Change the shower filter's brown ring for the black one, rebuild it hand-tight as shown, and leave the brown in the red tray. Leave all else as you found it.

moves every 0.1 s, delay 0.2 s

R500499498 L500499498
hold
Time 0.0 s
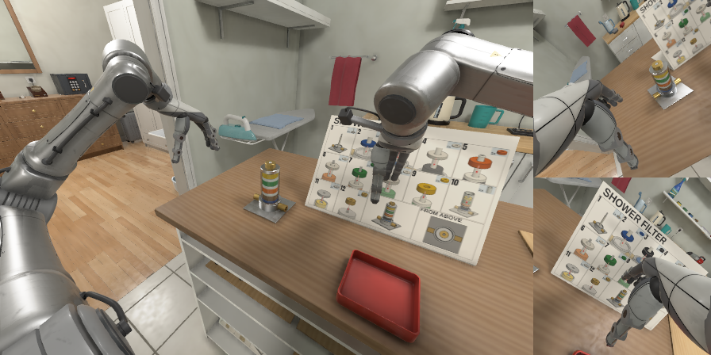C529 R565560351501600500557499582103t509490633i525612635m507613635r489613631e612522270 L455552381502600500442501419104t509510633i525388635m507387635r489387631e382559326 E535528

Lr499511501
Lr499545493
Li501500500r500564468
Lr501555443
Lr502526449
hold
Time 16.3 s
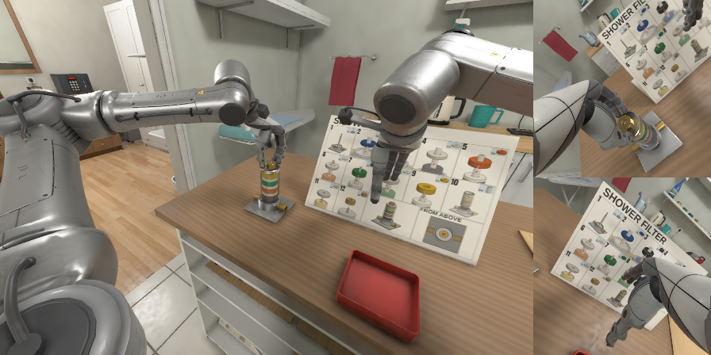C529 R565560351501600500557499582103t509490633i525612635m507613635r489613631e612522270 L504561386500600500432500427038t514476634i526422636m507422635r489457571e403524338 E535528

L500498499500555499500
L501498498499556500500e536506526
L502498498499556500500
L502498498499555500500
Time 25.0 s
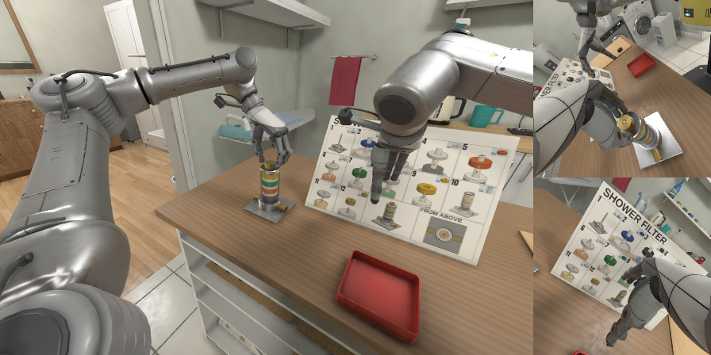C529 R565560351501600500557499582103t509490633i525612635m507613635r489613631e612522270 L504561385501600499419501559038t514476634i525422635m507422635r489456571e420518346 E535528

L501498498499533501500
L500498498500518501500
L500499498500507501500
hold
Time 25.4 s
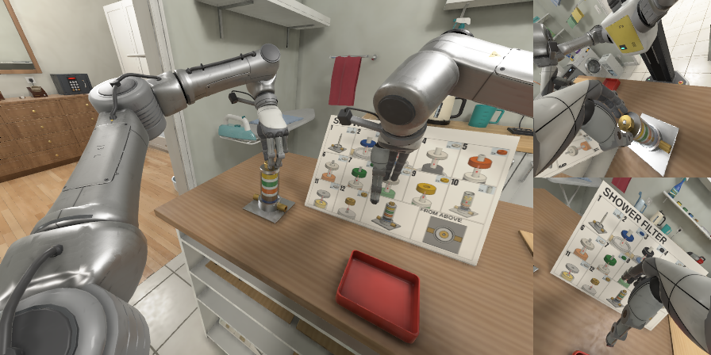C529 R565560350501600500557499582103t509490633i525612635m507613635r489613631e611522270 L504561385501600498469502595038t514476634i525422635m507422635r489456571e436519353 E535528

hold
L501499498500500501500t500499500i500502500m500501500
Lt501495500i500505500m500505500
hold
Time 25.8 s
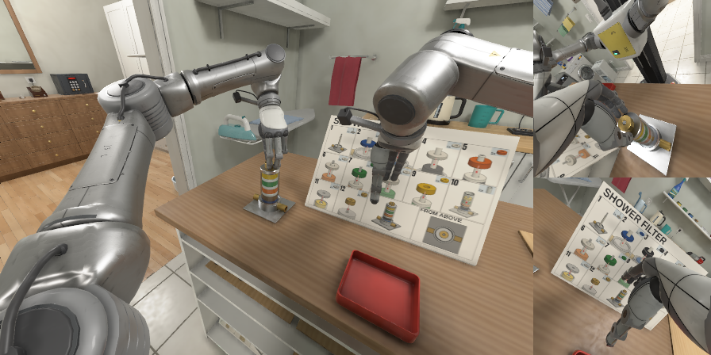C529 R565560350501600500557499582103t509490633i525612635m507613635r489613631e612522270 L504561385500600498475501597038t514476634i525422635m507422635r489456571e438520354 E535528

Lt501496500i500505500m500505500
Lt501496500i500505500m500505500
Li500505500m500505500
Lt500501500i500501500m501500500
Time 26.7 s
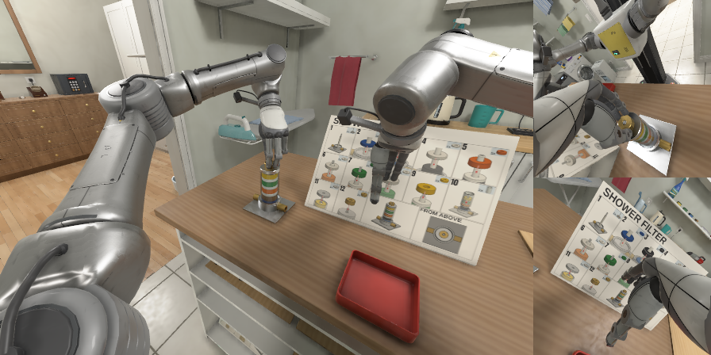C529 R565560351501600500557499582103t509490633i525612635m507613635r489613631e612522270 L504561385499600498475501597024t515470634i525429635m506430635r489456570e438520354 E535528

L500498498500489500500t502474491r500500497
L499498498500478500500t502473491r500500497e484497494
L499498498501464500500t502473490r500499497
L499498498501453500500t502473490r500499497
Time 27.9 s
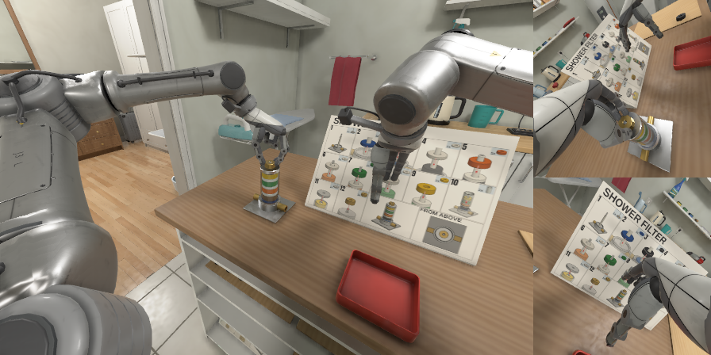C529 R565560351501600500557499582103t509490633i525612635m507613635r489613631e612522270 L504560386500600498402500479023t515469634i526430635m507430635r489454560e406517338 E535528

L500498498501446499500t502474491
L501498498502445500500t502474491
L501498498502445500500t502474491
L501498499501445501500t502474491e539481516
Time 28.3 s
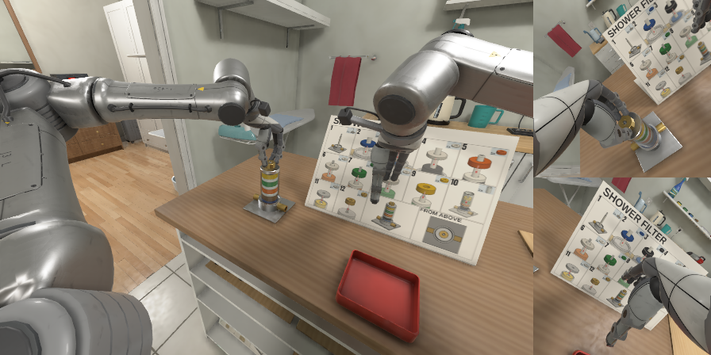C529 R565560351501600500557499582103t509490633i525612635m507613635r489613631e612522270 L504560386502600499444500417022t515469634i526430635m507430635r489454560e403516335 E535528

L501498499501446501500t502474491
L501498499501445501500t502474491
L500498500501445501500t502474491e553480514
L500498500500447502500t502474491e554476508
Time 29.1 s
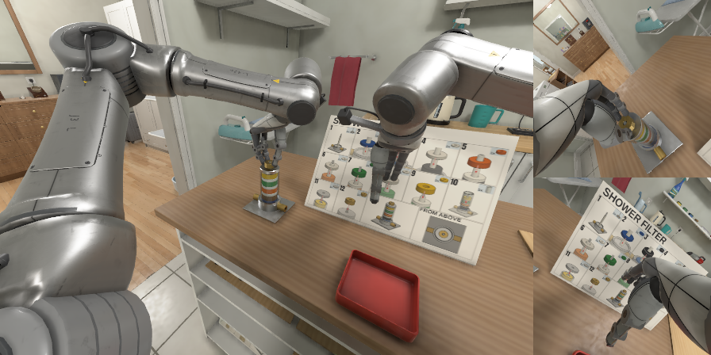C529 R565560351501600500557499582103t509490633i525612635m507613635r489613631e611522270 L503560386501600501575500434022t515469634i526431635m507431635r489454560e435501343 E535528

Lt502473491
Lt502473491
Lt501479494i498510497m500509497
Lt500493498i499503499m500503499
Lt500501500i500499500m500499500
hold
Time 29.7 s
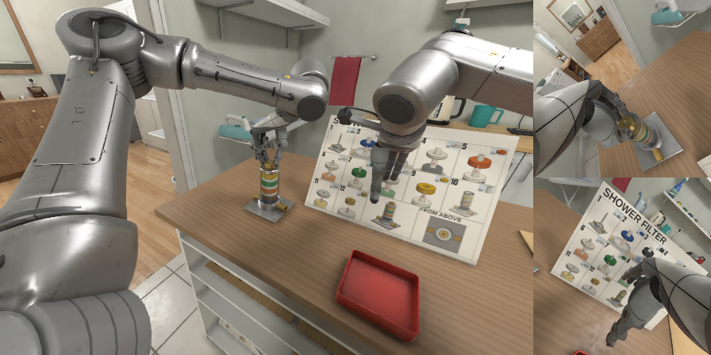C529 R565560351501600500557499582103t509490633i525612635m507613635r489613631e611522270 L503560386500600501581500442024t515471634i526430635m507431635r489454560e440497342 E535528

Li500499500
Lt500500499i500499500m500499500
Lt500502500i500497500m500497500
Lt499505500i500494500m500493500r500501503
Lr500501506
Lt500503500r500501507
Lr500501506
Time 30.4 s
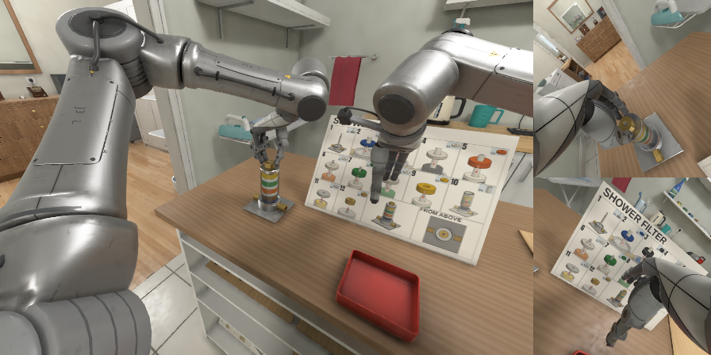C529 R565560351501600500557499582103t509490633i525612635m507613635r489613631e611522270 L503560386500600502581501442031t515474634i526426635m507426635r489454560e440497342 E535528

Lr500501505
Lr500501504
hold
Li499499500
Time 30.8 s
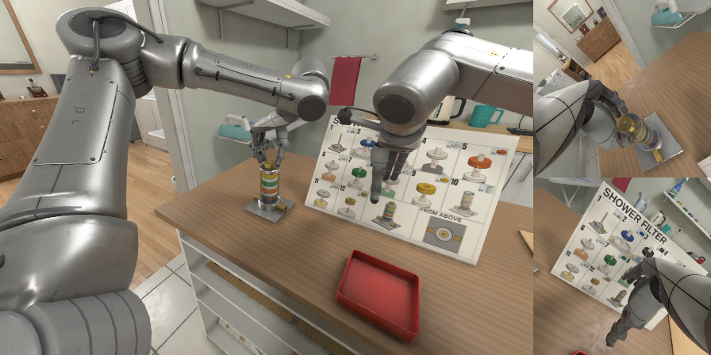C529 R565560351501600500557499582103t509490633i525612635m507613635r489613631e611522270 L503560386500600502581501442038t514477634i526423635m507422635r489456569e440497342 E535528

L500499498500501500500
L500499498500510500500
L500499498500522500500
L500499499500537500500e469509497
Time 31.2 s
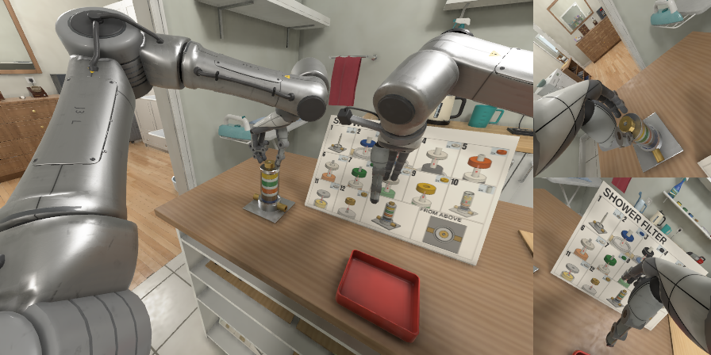C529 R565560351501600500557499582103t509490633i525612635m507613635r489613631e611522270 L503560386500600502581501441038t514477634i525422635m507422635r489456571e440497342 E535528

L499499499500548500500
L500499498501553499500
L500500498501554499500
L500500498500554499500e454524488
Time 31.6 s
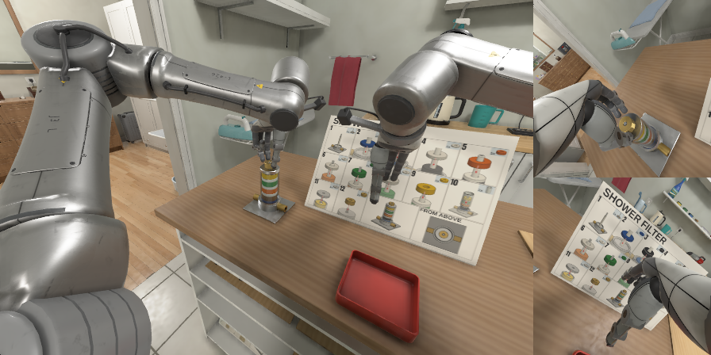C529 R565560351501600500557499582103t509490633i525612635m507613635r489613631e611522270 L503560386500600501537501407038t514477634i525422635m507422635r489456571e428501341 E535528

L500500498500554499500
L500499498500554499500
L499499499500555499500
L499498500500555498500
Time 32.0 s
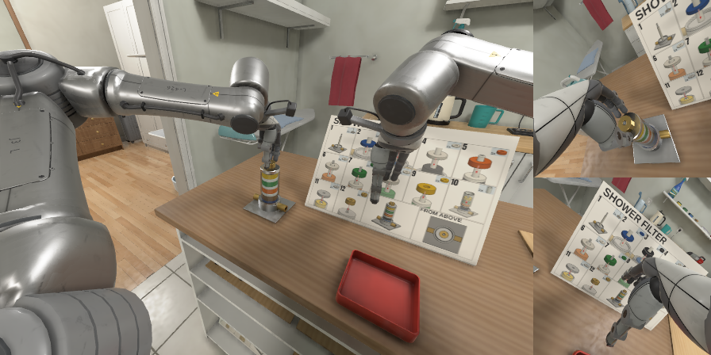C529 R565560351501600500557499582103t509490633i525612635m507613635r489613631e612522270 L504560386500600500463501407038t514477634i525422635m507422635r489456571e410510336 E535528

L500499500499554498500e497502499
L500499500499554499500
L501498499500554499500t500499500
L501499499499554499500
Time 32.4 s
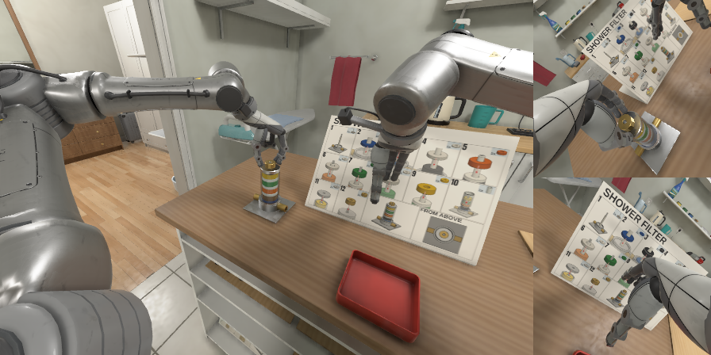C529 R565560351501600500557499582103t509490633i525612635m507613635r489613631e612522270 L504561386501600499409500459038t514477634i525422635m507422635r489456571e403515334 E535528

L501499498499555499500
L501499498499555500500e545499527
L501499498499554500500
L502498498499554501500
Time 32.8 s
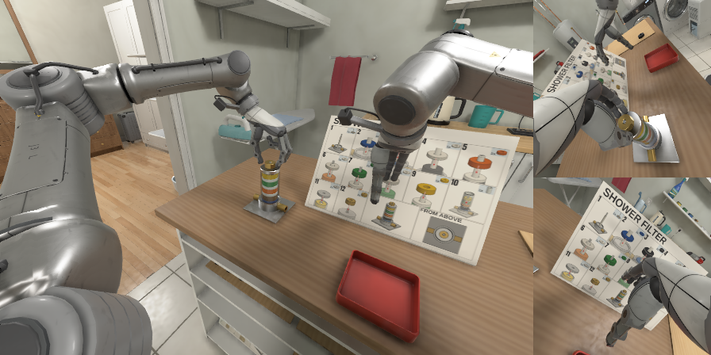C529 R565560351501600500557499582103t509490633i525612635m507613635r489613631e612522270 L504561386501600500403501525038t514476634i525422635m507422635r489456571e412514340 E535528

L502499498499553501500e555505524
L502500498499544501500
L501499498499532501500
L500499498499518502500
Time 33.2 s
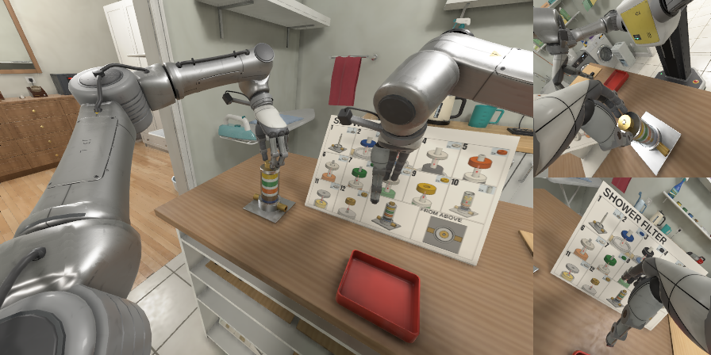C529 R565560350501600500557499582103t509490633i525612635m507613635r489613631e612521270 L504560385501600499454501589037t514476634i525422635m507422635r489456571e430515350 E535528

hold
hold
L500499498500500500500
hold
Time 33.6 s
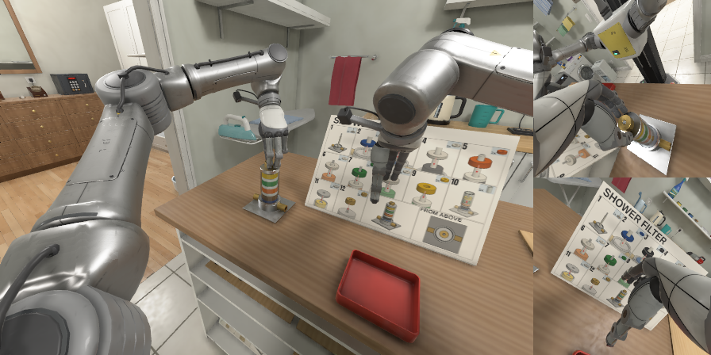C529 R565560350501600500557499582103t509490633i525612635m507613635r489613631e612521270 L504560385499600498475501597037t514476634i525422635m507422635r489456571e439516353 E535528

hold
Lt500499500i500501500m500502500
Lt501496500i500504500m500505500
hold
Lt501496500i500505500m500505500
Lt500497500i500505500m500505500
Lt500497500m500505500
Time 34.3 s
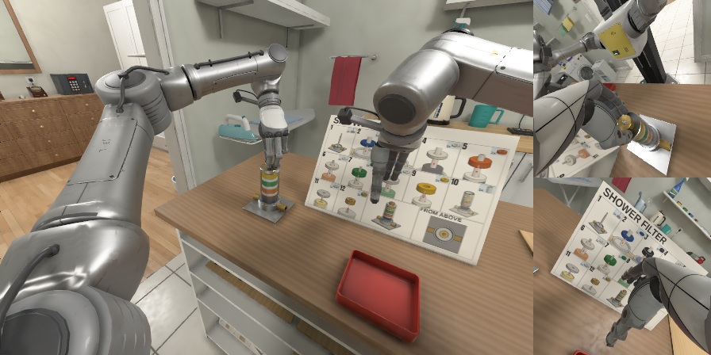C529 R565560351501600500557499582103t509490633i525612635m507613635r489613631e612521270 L504560385499600498475501597030t515472634i525426635m507427635r489456571e439516353 E535528

L500499498t500501500i500505500m500500499
Lt501491498i500504499m500505498r500500499
Lt502480494i499508497m500509496r500500497
Lt502479494i499508497m500510497
Lt501481495r500500497
L500498498500498500500t501482495i499509498m499510497r500500497
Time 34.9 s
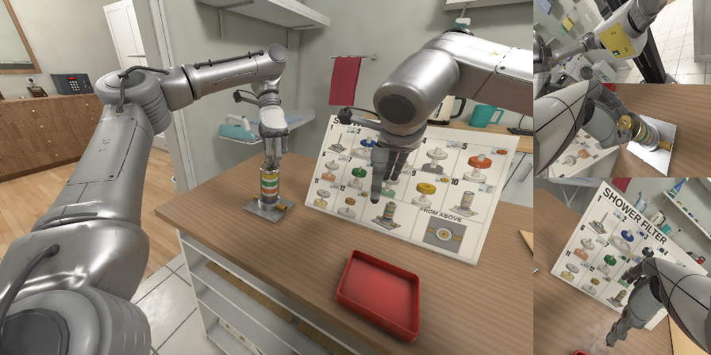C529 R565560351501600500557499582103t509490633i525612635m507613635r489613631e612521270 L504560385500600498475501597025t515470634i526430635m507429635r489456570e439516353 E535528

L500498498500490500500t501482495r500500497
L500499498500478500500t501482495r500499497e486496495
L500499498501463500500t502480494i498509497m500510496r500499497
L499498498501452500500t502477493i498511497m500511496r500499497
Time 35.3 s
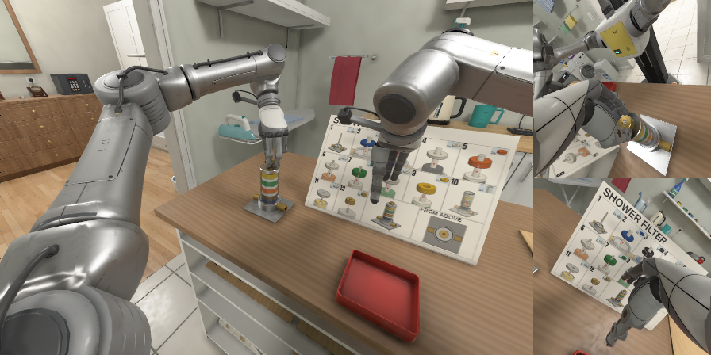C529 R565560350501600500557499582103t509490633i525612635m507613635r489613631e611521270 L504560385499600498472502596024t515470634i526430635m507430635r489456566e437516352 E535528

L499498498500447500500t502474491i498512496m500512495r500499497e455497479
L499498498500446499500t502473491i498513496m500513495
L500498498500445499500t502473491r500499498
L500498498501445499500t502474491e462499475
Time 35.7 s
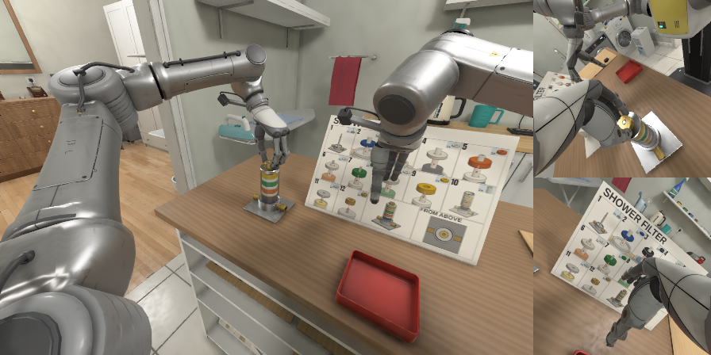C529 R565560350501600500557499582103t509490633i525612635m507613635r489613631e612522270 L504561385499600499427500568023t515469634i526430635m506430635r489455563e422514346 E535528

L500498498501445499500t502474491r500499499
L500498498501446499500t502474491
L500498498501446499500t502474491
L501498498501446499500t502474491
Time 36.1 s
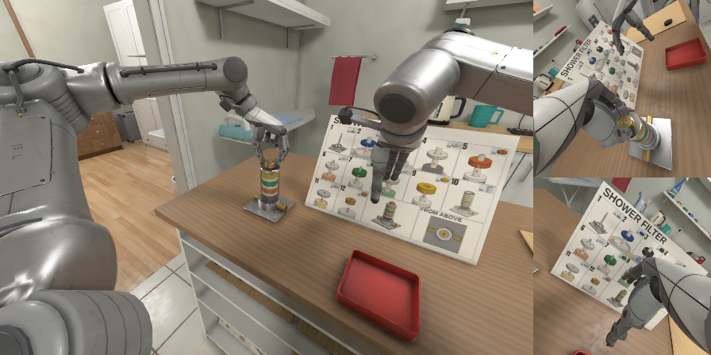C529 R565560351501600500557499582103t509490633i525612635m507613635r489613631e612522270 L504560386500600498400500498023t515469634i526430635m507430635r489454560e407513336 E535528

L501498498501445499500t502474491e508492502
L501497499501445500500t502474491
L501497499501446501500t502474491
L501497499501446501500t502474491
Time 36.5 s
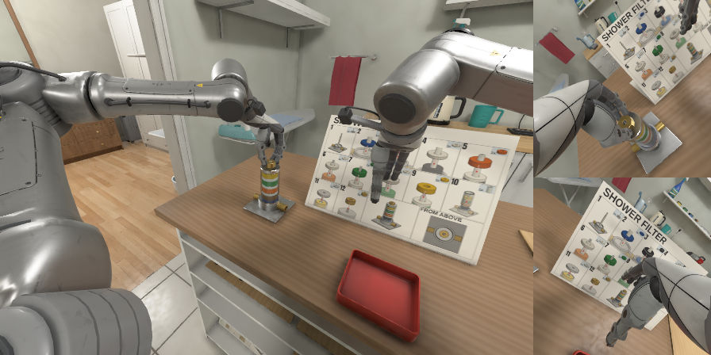C529 R565560351501600500557499582103t509490633i525612635m507613635r489613631e612522270 L504560386502600499436500423022t515469634i526430635m507430635r489453560e404513333 E535528

L501497499501445501500t503474491e547474513
L500496499501445501500t503473491
L500496499501445501500t503473490m499512495e556474510
L500497500501447502500t503473490
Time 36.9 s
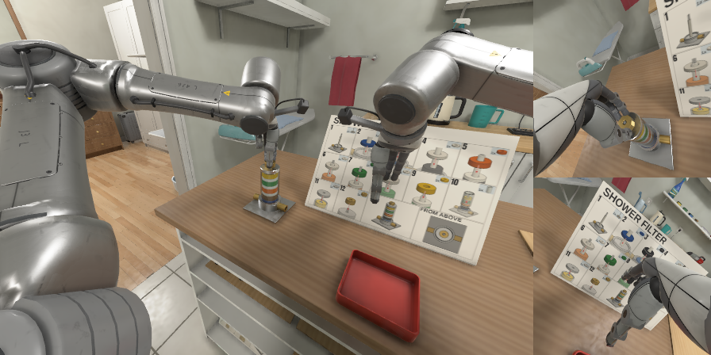C529 R565560351501600500557499582103t509490633i525612635m507613635r489613631e612522270 L503560386502600500498500400022t515469634i526431635m507431635r489453560e417505338 E535528

L500497500501456502500t503473490
L500497499500468502500t503473490
L500497499500482501500t503473490
Lt503473490
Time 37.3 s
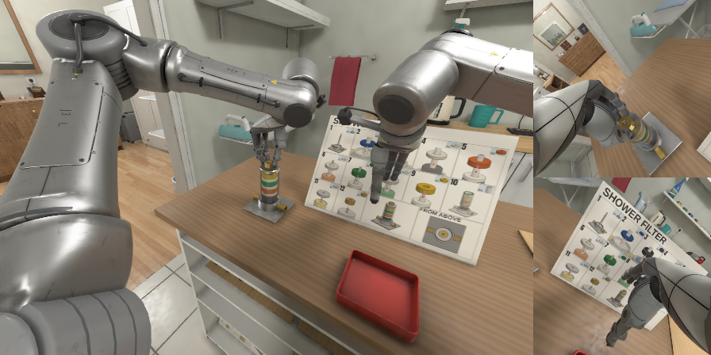C529 R565560351501600500557499582103t509490633i525612635m507613635r489613631e611522270 L503560386501600502571501430022t515470634i526431635m506431635r489453560e436497341 E535528

Lt503473490
Lt503473490
Lt502479493i498509497m500509496
Lt501493498i499503499m500503499
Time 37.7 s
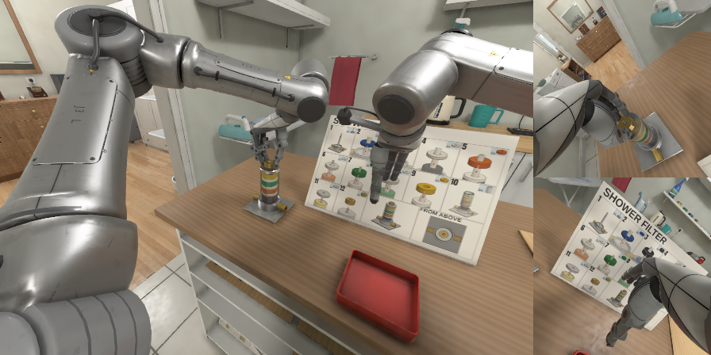C529 R565560351501600500557499582103t509490633i525612635m507613635r489613631e611522270 L503560386500600502581501442022t515470634i526431635m506431635r489453560e440496342 E535528

Lt500501500i500499500m500499500
hold
L500497499i500499500m500499500
Lt500499500i500499500m500499500
Lt500502500i500497500m500497500
Lt499505500i500494500m500493500r500501503
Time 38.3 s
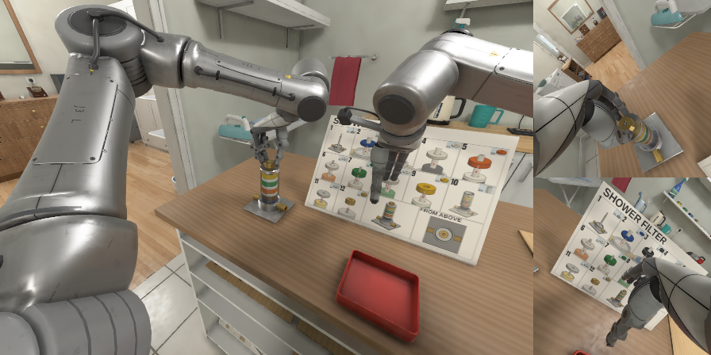C529 R565560351501600500557499582103t509490633i525612635m507613635r489613631e611522270 L503560386500600502581501442027t515472634i526429635m506429635r489453560e441496342 E535528

Lt499506500r500503506
Lt500503500i500496500r500503507
Lr500502507
Lt500499500m501500500r500501505
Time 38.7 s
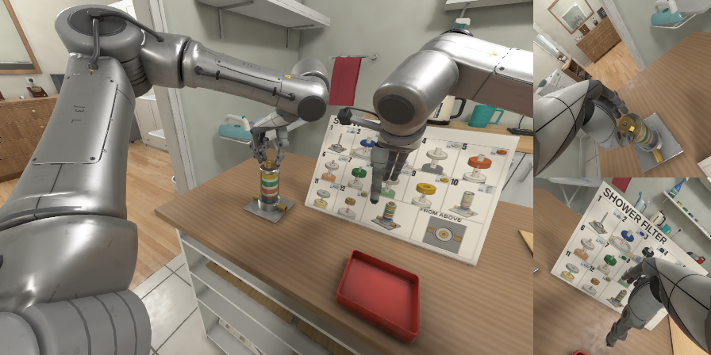C529 R565560351501600500557499582103t509490633i525612635m507613635r489613631e611522270 L503560386500600502581501442038t514477634i526424635m506423636r489455564e441496342 E535528

hold
Lt500499500r500500502
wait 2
L500499498500510500500e495500499
L500499498500522500500
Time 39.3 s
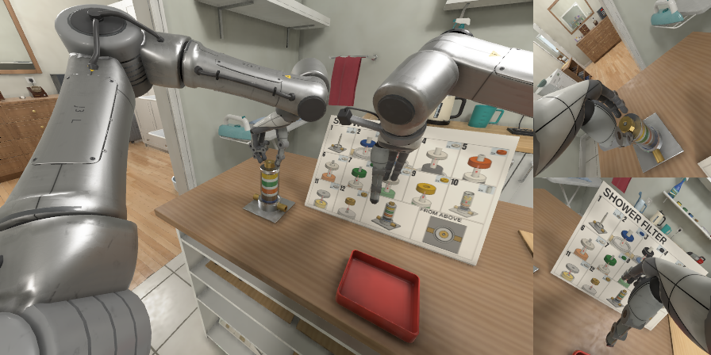C529 R565560351501600500557499582103t509490633i525612635m507613635r489613631e611522270 L503560386500600502581501442038t514477634i526423635m507422636r489457571e441496342 E535528

L500499498500537500500
L500499499500548499500
L499500499500553499500e450521493
L499499498501554499500
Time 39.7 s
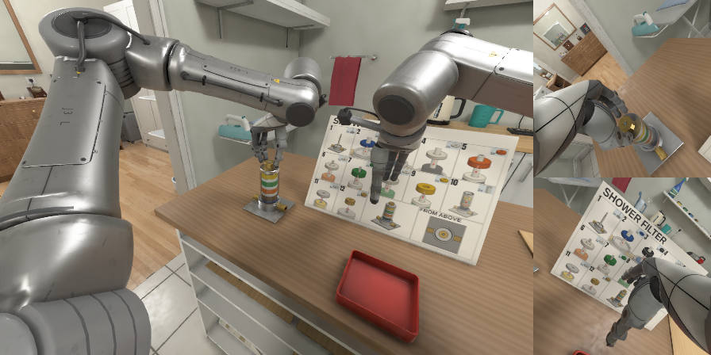C529 R565560351501600500557499582103t509490633i525612635m507613635r489613631e611522270 L503560386500600501561501421038t514476634i526423635m507422636r489457571e433498341 E535528

L500498498501554499500
L501499498500554499500
L500499498500555499500
L500499498500555499500e475515489
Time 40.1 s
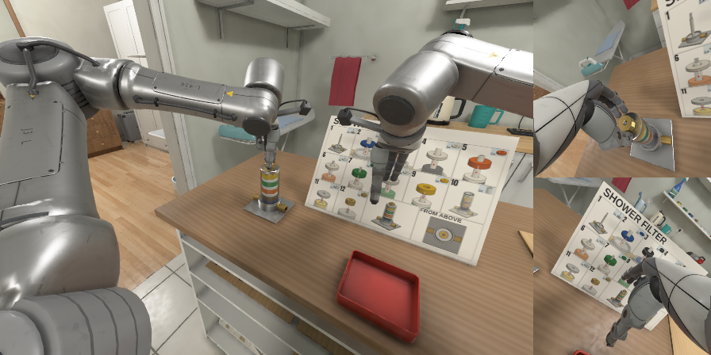C529 R565560351501600500557499582103t509490633i525612635m507613635r489613631e612522270 L504560386500600501500501400038t514476634i526423635m507422636r489457571e414507337 E535528

L499498499500554498500
L500498499499554498500
L500498500499554498500
L501498500500554499500
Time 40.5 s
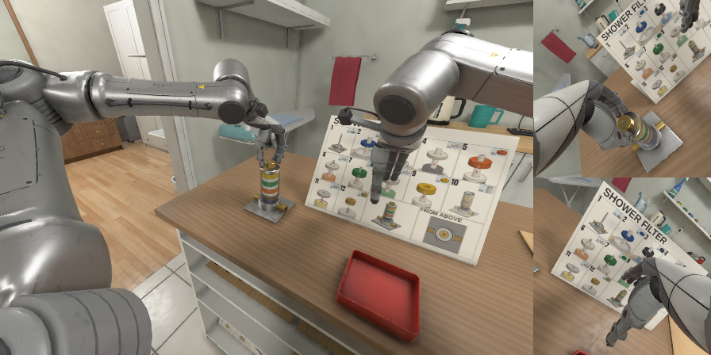C529 R565560351501600500557499582103t509490633i525612635m507613635r489613631e612522270 L504560386500600500424500435038t514476634i526423635m507422636r489457571e403514333 E535528

L501498499500554499500e530496520
L502498498499555500500
L502498498499555500500
L502499498498555500500e550502528
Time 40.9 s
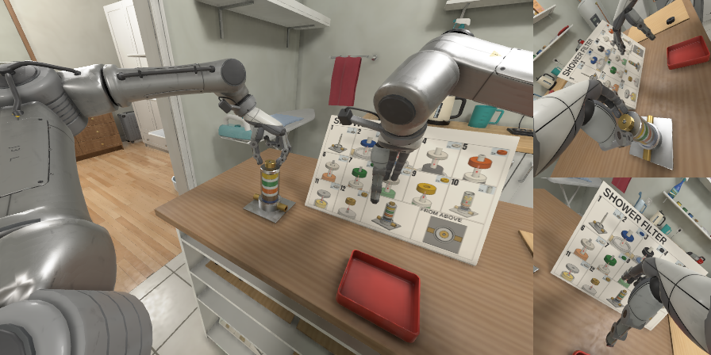C529 R565560351501600500557499582103t509490633i525612635m507613635r489613631e612522270 L504560386500600500400500496038t514476634i526423635m507422636r489457571e409514338 E535528

L501499498498554500500
L502499498499553501500
L501500498499544501500e547505518
L501499498499532501500
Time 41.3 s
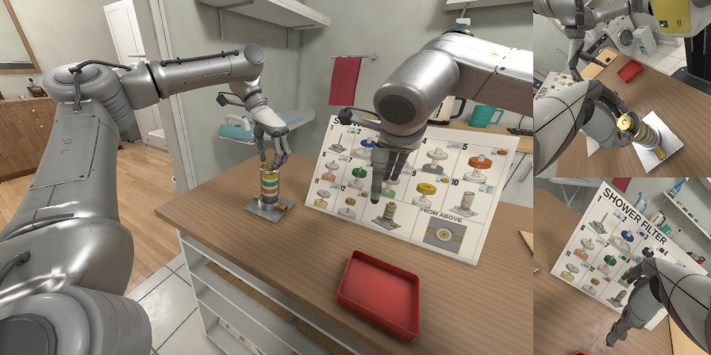C529 R565560351501600500557499582103t509490633i525612635m507613635r489613631e612522270 L504560385501600499432501574038t514476634i526423635m507422636r489457571e426514347 E535528

L500498498500518501500
hold
hold
hold
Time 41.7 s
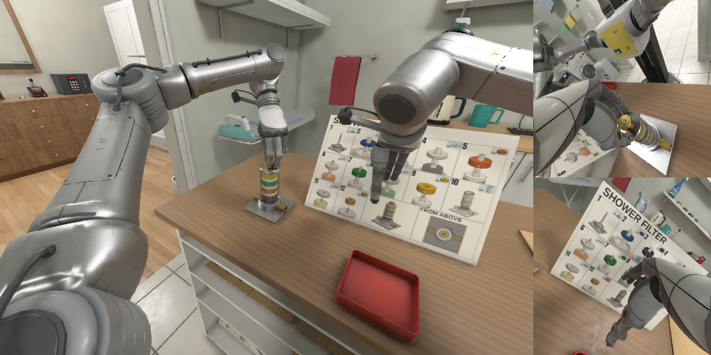C529 R565560350501600500557499582103t509490633i525612635m507613635r489613631e611521270 L504560385500600499472502596038t514476634i526423635m507422636r489457571e438515352 E535528

Lt500499500i500501500m500502500
Lt501495500i500504500m500505500
Lm500505500
Lt501496500i500505500m500506500
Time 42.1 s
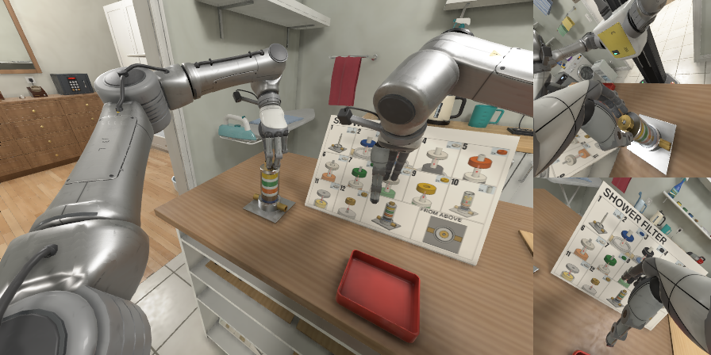C529 R565560351501600500557499582103t509490633i525612635m507613635r489613631e612521270 L504560385499600499475501597037t514476634i526423635m507423636r489457571e439515352 E535528

Lt501496500i500505500m500506500
Lm500501499
Lt500501500i499500500m500502499
Lt501490498i499504499m499507498r500500499
Lt502480494i498509497m499512496r500500497
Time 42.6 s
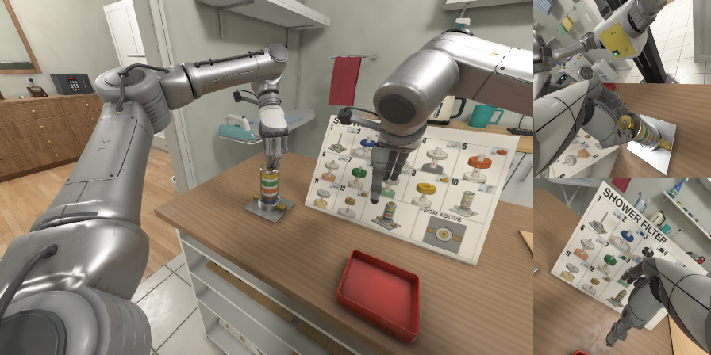C529 R565560351501600500557499582103t509490633i525612635m507613635r489613631e612521270 L504560385499600499475501597027t515472634i526429636m507428636r489457571e439515352 E535528

Lt502480494
Lt502480494i499510497m500512495r500500497
L500499499500498500500t501481495m500512496r500500497
L500498498500490500500t501481495r500500497
L500498498500478500500t501481495r500499497
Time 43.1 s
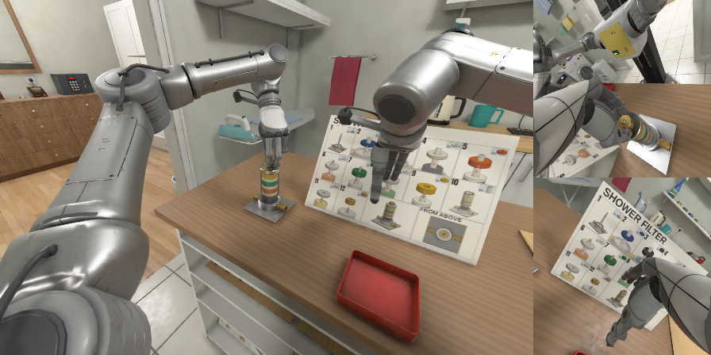C529 R565560351501600500557499582103t509490633i525612635m507613635r489613631e612522270 L504560385499600499475501597024t515470634i526429635m507429636r489457568e439515352 E535528

L500499498500464500500t501478493i498511497m499513495r500499497e472496490
L500498499500452500500t502475492i498512497m499514495r500499497
L500498499500446500500t502473490i497513496m499515494r500499497
L500498499500445499500t502473490e455497476
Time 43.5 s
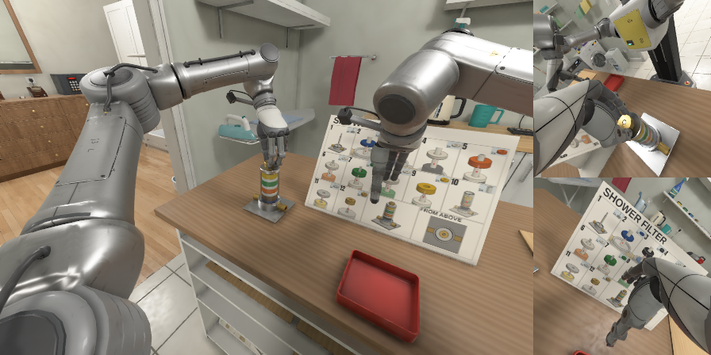C529 R565560350501600500557499582103t509490633i525612635m507613635r489613631e611522270 L504561385499600498448501586023t515470634i526430635m507430636r489456564e432515350 E535528

L500498498501446499500t502473490r500499498
L500498498501445499500t502473491i498514496r500499499
L500498499501445499500t502474491r500499499
L500498499501446499500t502473491m500514494e476500482
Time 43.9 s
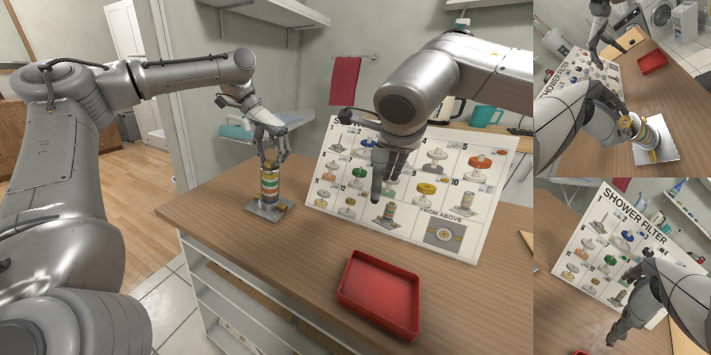C529 R565560351501600500557499582103t509490633i525612635m507613635r489613631e612522270 L504560386500600498404500527023t515469634i526430635m506430636r489455561e414513341 E535528

L501498498501446499500t502473490
L501497498501446499500t501473490
L501497498502446500500t501473490
L501497498502446500500t501473490
